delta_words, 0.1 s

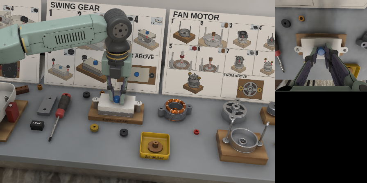R -37 608 737, 0 100 0, 100 0 -7, 20. Camera 686, 3 62 78, 100 -5 0

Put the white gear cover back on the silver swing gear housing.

R down 1 open 15
